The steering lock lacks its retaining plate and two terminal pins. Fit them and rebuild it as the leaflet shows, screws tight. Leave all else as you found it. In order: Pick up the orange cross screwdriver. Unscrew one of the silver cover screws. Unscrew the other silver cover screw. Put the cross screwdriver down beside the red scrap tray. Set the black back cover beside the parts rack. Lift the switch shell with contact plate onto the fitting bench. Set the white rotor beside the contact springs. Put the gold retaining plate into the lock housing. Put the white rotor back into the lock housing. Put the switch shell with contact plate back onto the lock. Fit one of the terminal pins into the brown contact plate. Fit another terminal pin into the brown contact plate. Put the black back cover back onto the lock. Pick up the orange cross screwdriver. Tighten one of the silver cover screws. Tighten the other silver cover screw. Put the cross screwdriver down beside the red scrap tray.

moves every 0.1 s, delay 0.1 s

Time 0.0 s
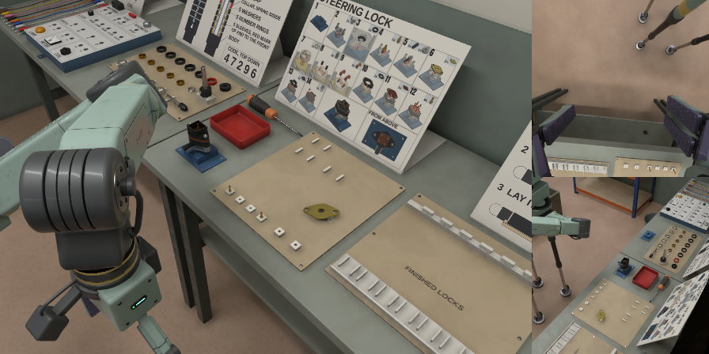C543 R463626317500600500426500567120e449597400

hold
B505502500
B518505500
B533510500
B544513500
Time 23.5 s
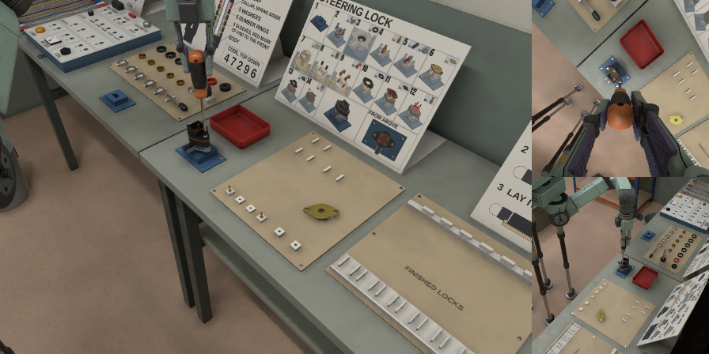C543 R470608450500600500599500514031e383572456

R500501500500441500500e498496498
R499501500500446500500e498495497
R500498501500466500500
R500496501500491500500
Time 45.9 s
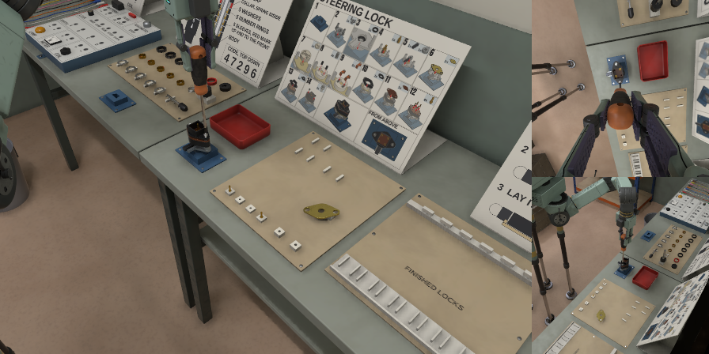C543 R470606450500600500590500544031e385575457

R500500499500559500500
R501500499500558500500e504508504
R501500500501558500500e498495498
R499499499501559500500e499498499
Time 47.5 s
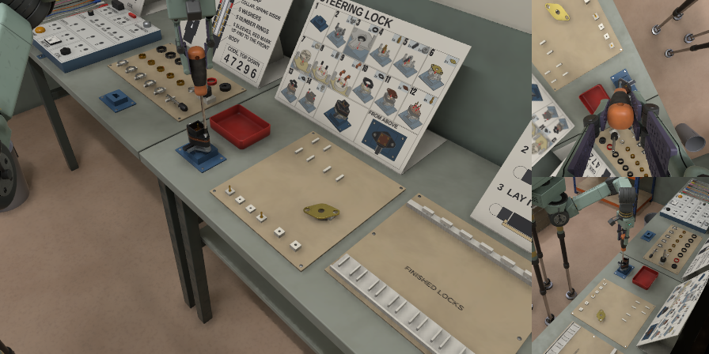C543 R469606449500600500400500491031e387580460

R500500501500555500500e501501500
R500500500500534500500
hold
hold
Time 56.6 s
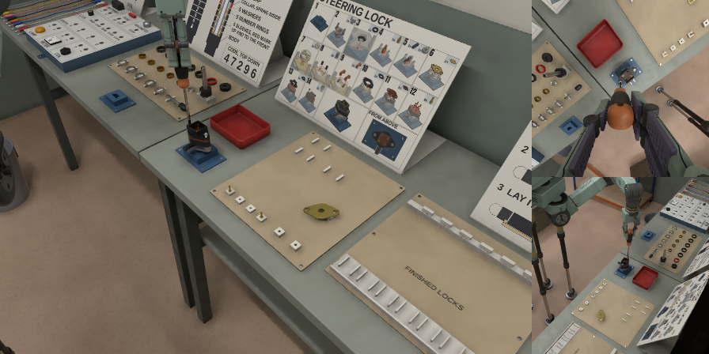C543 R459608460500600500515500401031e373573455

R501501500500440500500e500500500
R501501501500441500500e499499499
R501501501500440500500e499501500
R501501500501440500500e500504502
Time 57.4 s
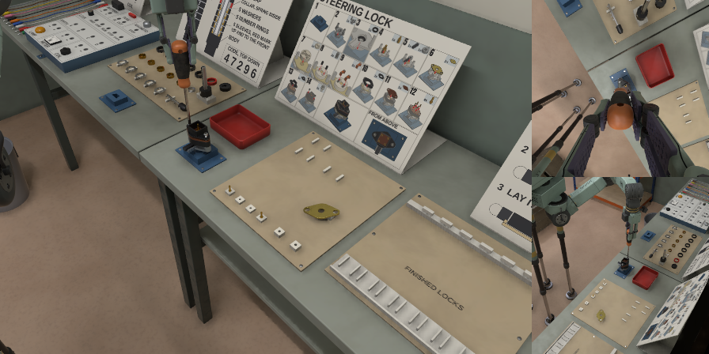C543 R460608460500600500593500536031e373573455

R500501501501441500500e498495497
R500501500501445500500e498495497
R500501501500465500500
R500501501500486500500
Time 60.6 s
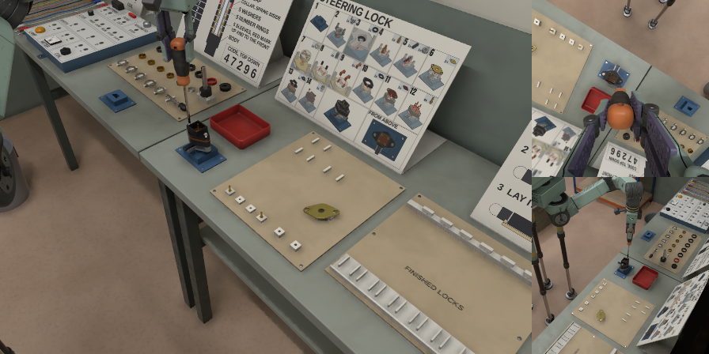C543 R459607460500600500408500539031e376581459

R500500500500502500500
hold
hold
R500503500
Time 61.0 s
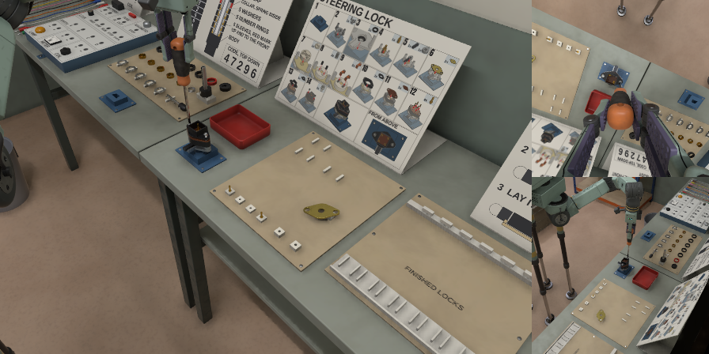C543 R460607460500600500410500543031e376581459

R500505500500496500500
R500504500500476500500e494490495
R500501500500454500500e492480489
R499502500500443500500
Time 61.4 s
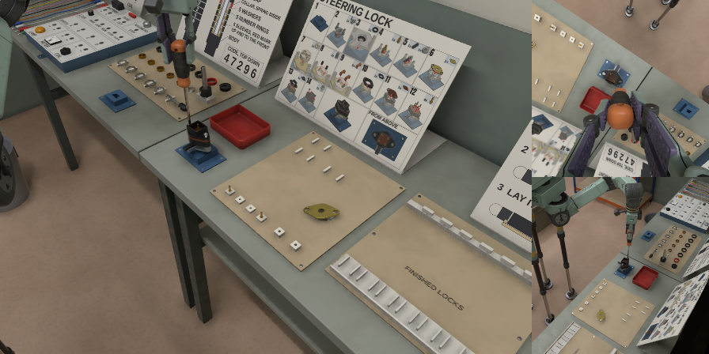C543 R459608460500600500402500520031e375579459

R500502500500441500500e495485491
R500501500500441500500e497492495
R500501500500442500500e500499499
R500501499500441500500e500503502
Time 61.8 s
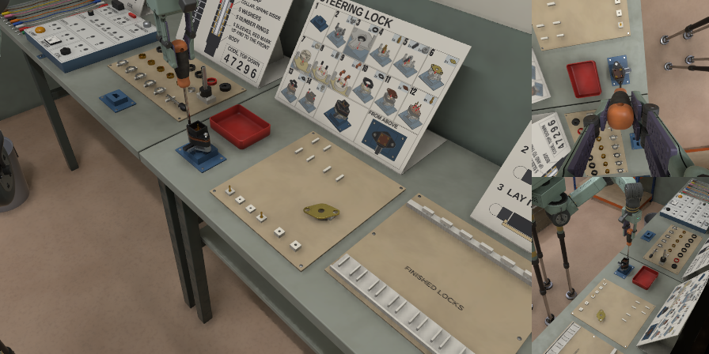C543 R459608460500600500422500437031e373572455

R500501499500441500500e500502501
R500502500500442500500e500500500
R500501500500442500500e500501500
R500501500500441500500e500499500
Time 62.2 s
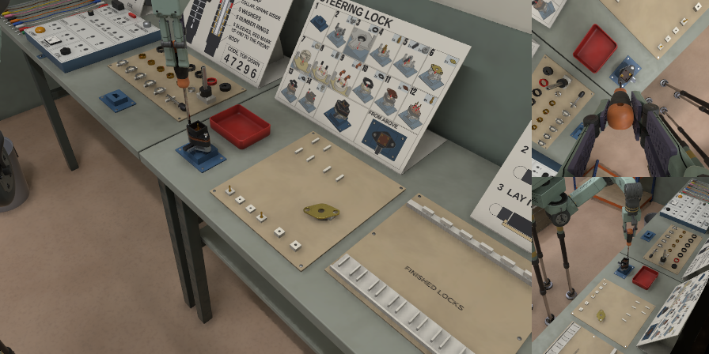C543 R459608460500600500498500400031e373573455

R500502500500441500500e500500500
R500502500500442500500e501503502
R501501500500442500500e501502501
R501501500499441500500e500500500
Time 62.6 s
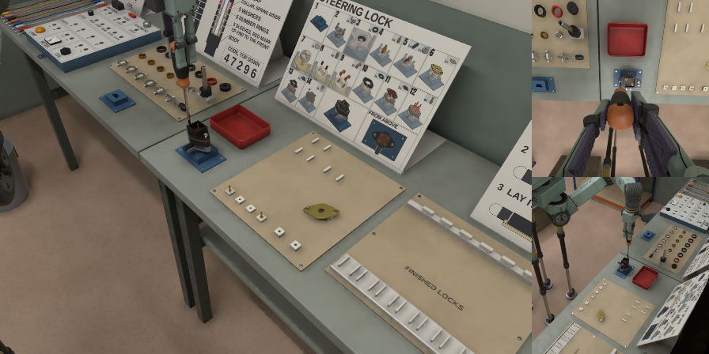C543 R459608460500600500576500435031e373573455

R500502500500441500500e500500500
R500502500500442500500e499500500
R500501501500441500500e500501501
R500501501500441500500e500503502
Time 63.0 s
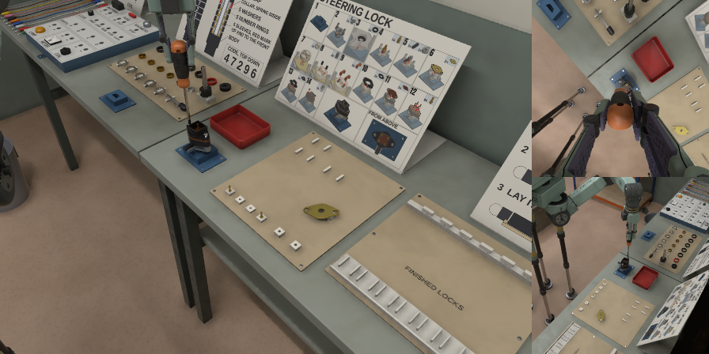C543 R460608460500600500598500517031e373572454

R500501500500442500500e499498498
R500501500500441500500e498493495
R500501500500445500500e498494496
R500499500500466500500
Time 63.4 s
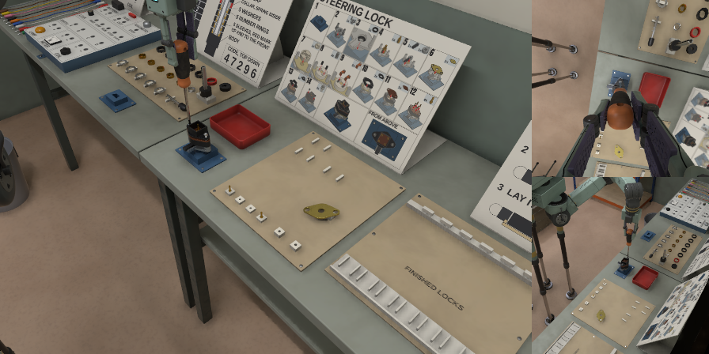C543 R460608460500600500550500586031e373571454

R500496500500491500500
R500495500500522500500
R500497500500546500500
R501500500500557500500
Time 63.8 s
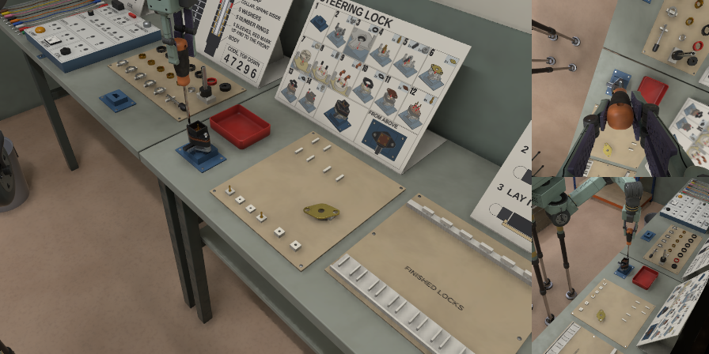C543 R459606460500600500554500584031e373571454

R501500500500558500500
R500500500500558500500
R500500500500560500500e504507504
R500500500501558501500e502502501
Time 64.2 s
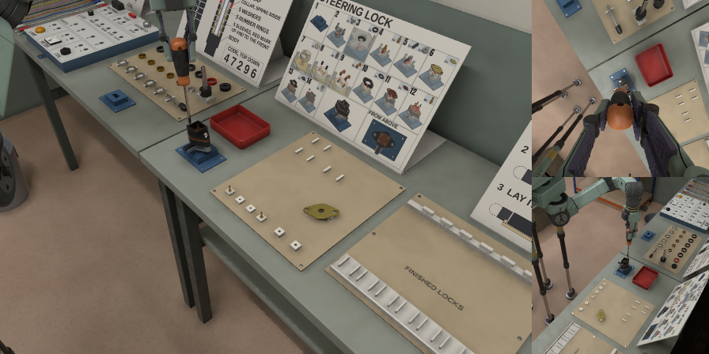C543 R460606460500600500599500513031e376580459

R500499499501558500500e500500500
R500500499500558500500e498496498
R499500500500559500500e499499500
R499500500500558500500e499500500
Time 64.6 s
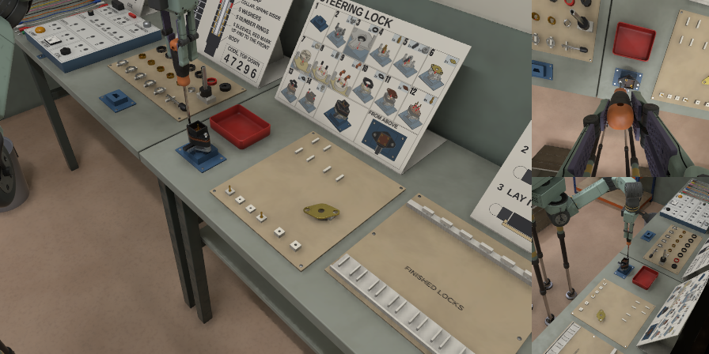C543 R460606460500600500574500432031e376580459

R500500500500559500500e500501500
R500500500500558500500e501501500
R500499501500558500500e500500500
R500500501500558500500e500500500
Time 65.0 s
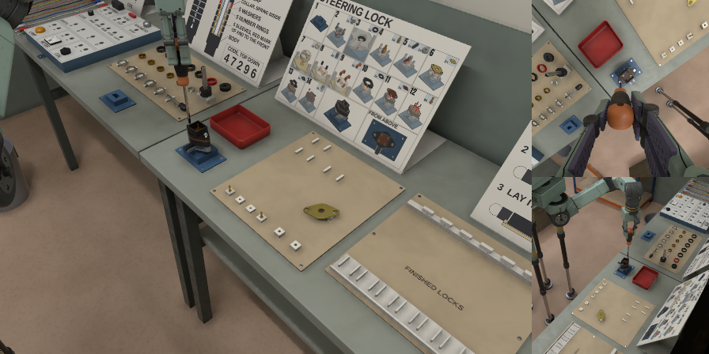C543 R459606460500600500495500400031e376581459

R500500500500558500500e500498499
R500500500500559500500e500499500
R500499500500560500500e501501501
R500500500500559500500e500499500
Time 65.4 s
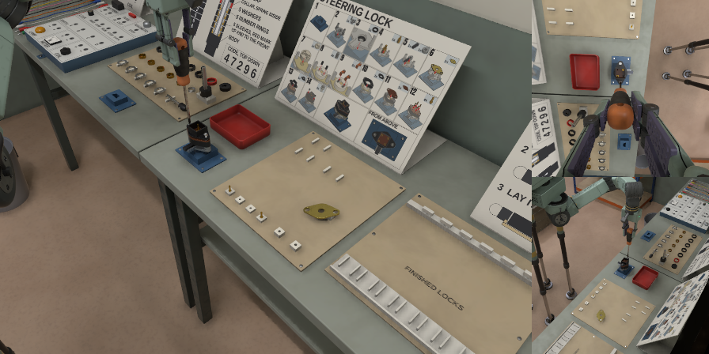C543 R459606460500600500428500430031e376580459

R500500500500558501500e502502501
R500500500500558500500e501500500
R500500500500555500500e499499499
R500499500500534500500
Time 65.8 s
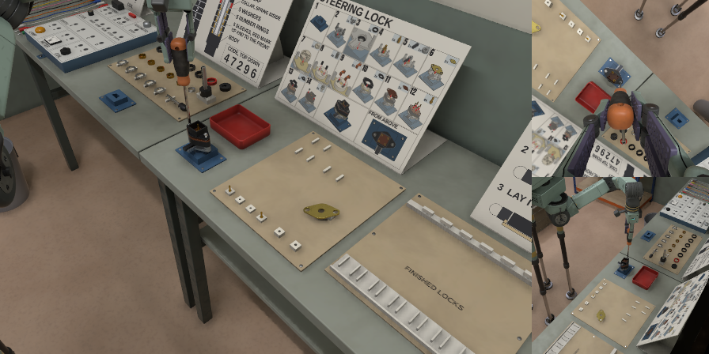C543 R459607460500600500402500522031e376581459

Re500498499
hold
hold
hold
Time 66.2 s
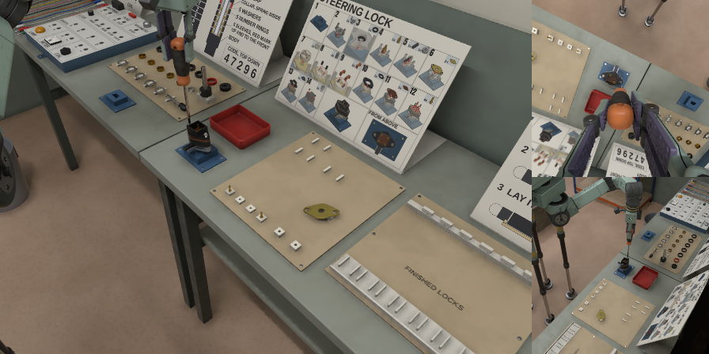C543 R460606460500600500409500541031e376580459

R500500501
R500503501500501500500
R500506500500497500500
R500504500500476500500
R500501500500454500500
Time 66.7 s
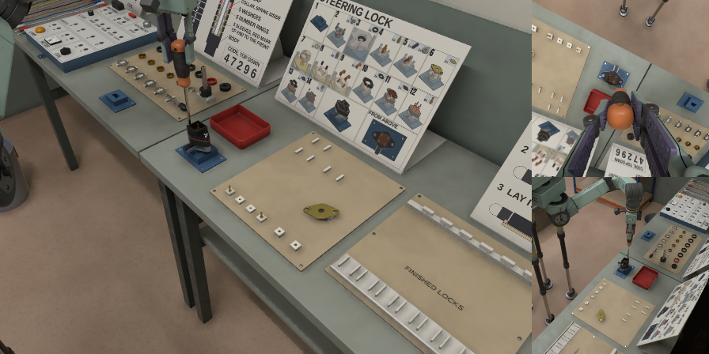C543 R460608460500600500406500535031e376581459

R500501500500444500500
R500502500500442500500e495484491
R500501500500441500500e497491495
R500501500500440500500e499498499
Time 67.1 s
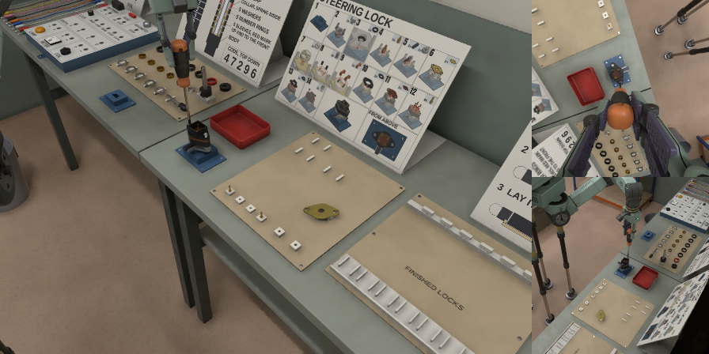C543 R459608460500600500411500455031e373573455

R500501500500441500500e500499499
R500501500500442500500e499499499
R500501500500441500500e500502501
R500501499500442500500e500504502
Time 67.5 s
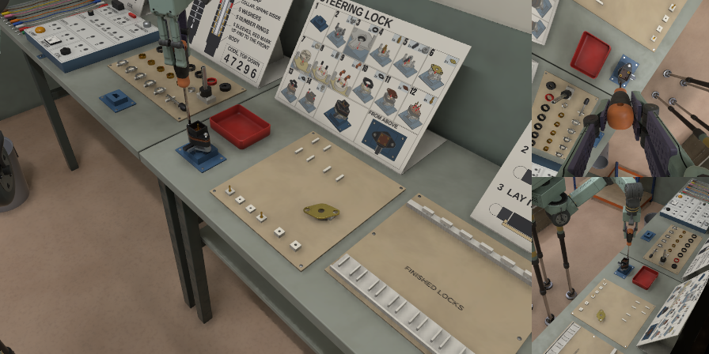C543 R459608460500600500478500403031e373572454

R500501499500441500500e500501500
R500502500500441500500e500501501
R500501500500440500500e500500500
R500501500500441500500e499498499
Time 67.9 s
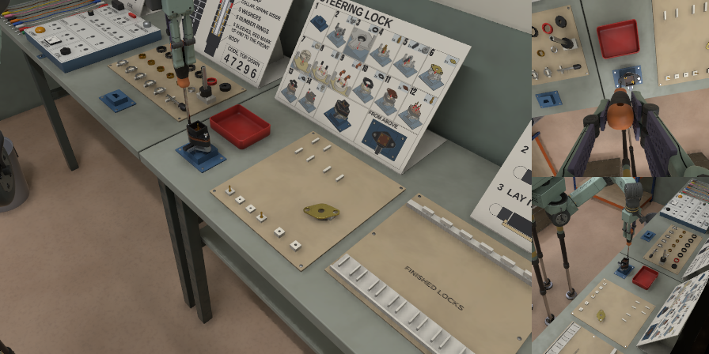C543 R459607460500600500560500420031e373573455

R500501500500441500500e500501501
R500501500500441500500e501503502
R501501500500442500500e500501500
R501501500500441500500e499501500
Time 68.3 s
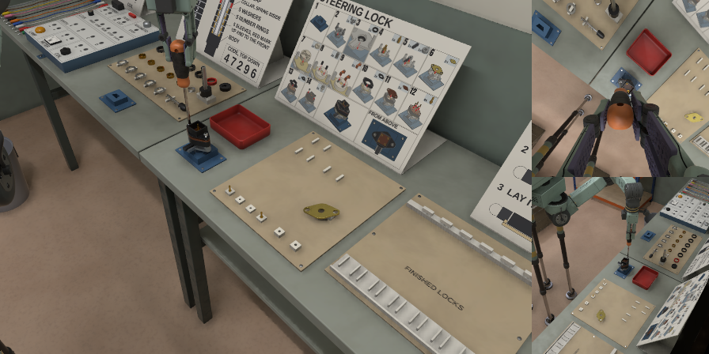C543 R459607460500600500600500496031e373573455

R500501500500441500500e500500500
R500501500500442500500e499498499
R500501500500441500500e497491494
R500501500500446500500e499494496
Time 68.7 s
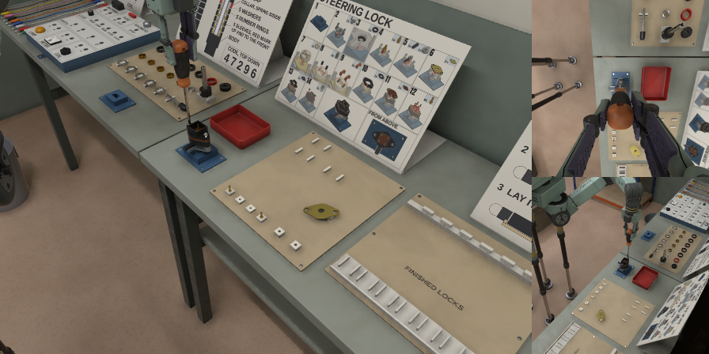C543 R459607460500600500568500573031e373572454

R500498500500465500500
R501496500500491500500
R500496500500522500500e504510507
R500497500500547500500e506522514
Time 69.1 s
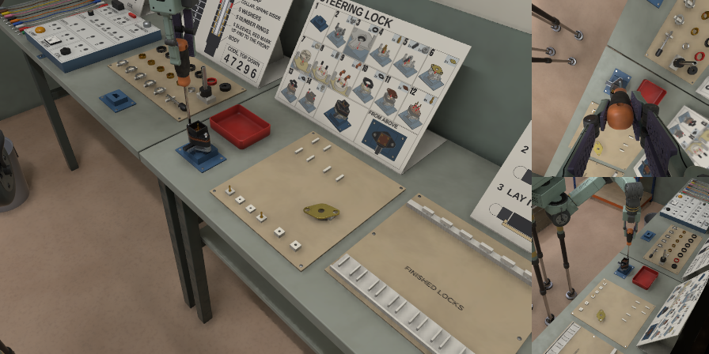C543 R460606460500600500538500593031e373570453

R500499500500557500500e506519512
R500500500500558500500
R500500499500558500500
R500500500500559500500e504509505
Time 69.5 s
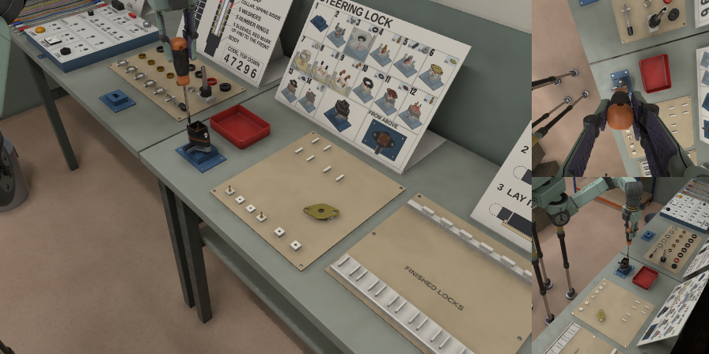C543 R459606460500600500594500534031e375578458

R500500500501558500500e500499499
R500500500501559500500e500499499
R500500500500558500500e499499499
R500500501500558500500e501501501
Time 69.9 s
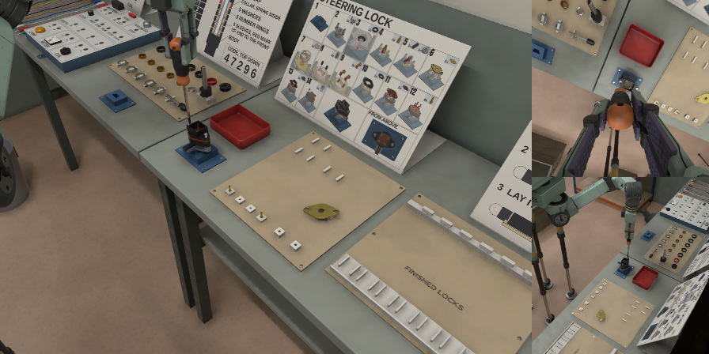C543 R460606460500600500586500450031e376580459

R500500500500558500500e500500500
R500500500500559500500e501501501
R500500500500559500500e500501501
R500499500500559500500e498496498
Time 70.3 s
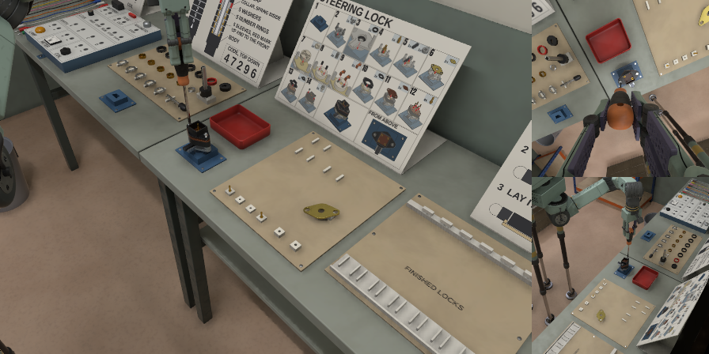C543 R460606460500600500518500402031e376580459

R500500500500559500500e500499499
R500500500500559500500e500501500
R500500501500559500500e501501501
R500499500500559500500e501501501
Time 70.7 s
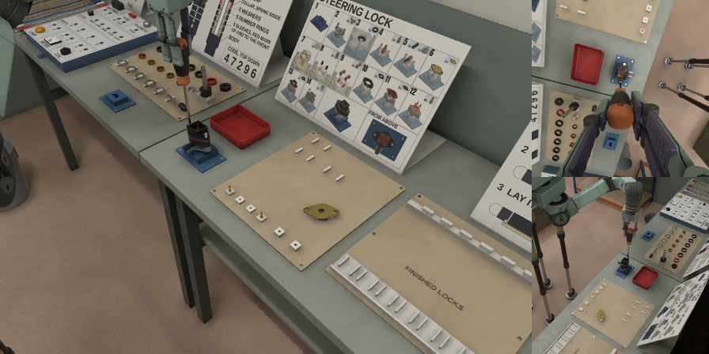C543 R460606460500600500435500424031e376580459

R500499500500558500500e500500500
R500500500500559500500e500498499
R500500500500558500500e500498499
R500500500500556500500e501500500
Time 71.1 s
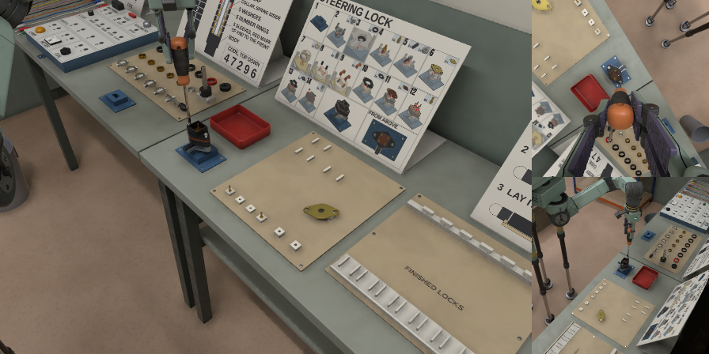C543 R460606460500600500400500500031e376580459

R500500500500535500500
hold
hold
hold
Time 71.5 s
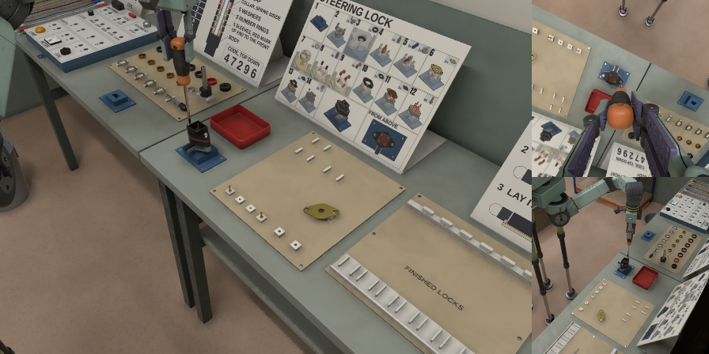C543 R460606460500600500409500541031e376581459

hold
R500503500500501500500
R500505500500497500500
R500504500500476500500e496490495
R500501500500454500500e492479489
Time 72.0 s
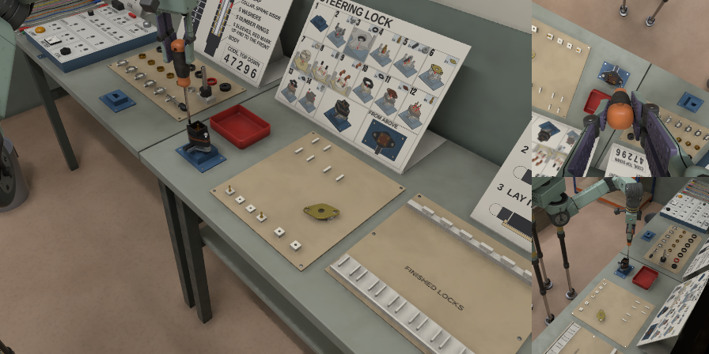C543 R460607460500600500406500535031e376581460

R500501500500443500500
R500501500500441500500e496485491
R500501500500442500500e498491494
R500501500500442500500e500498499
